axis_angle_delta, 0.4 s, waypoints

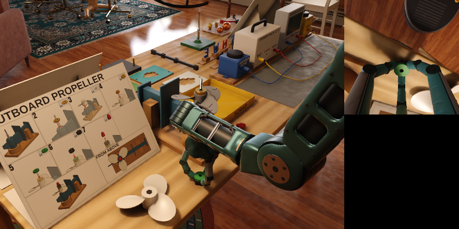R 410 -177 24, 0 0 -100, 21 98 0, 29, tips 0 -22 153, 19 11 152, -21 12 153. Base. Camera 125 440 674, 44 -71 -55, -85 -53 0

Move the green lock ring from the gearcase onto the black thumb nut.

position: 0.0 0.0 -0.2; rotation: 0.00 1.00 -0.02 0.1; gripper: 3.3; thumb: 0.0 -0.2 0.0; index: 0.1 0.1 0.0; middle: -0.1 0.1 0.0
base: 0.0 0.0 0.0
